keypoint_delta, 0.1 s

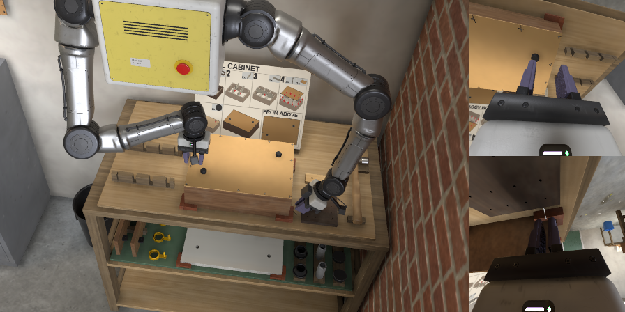R 301 1350 1050, -50 87 6, -12 0 -99, 9. L -65 1188 1110, 0 100 0, -99 0 12, 36. Base. Camera 1416, 4 73 69, 100 -5 0

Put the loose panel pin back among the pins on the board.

R499505501500500505499500497 L500500500 B500500500
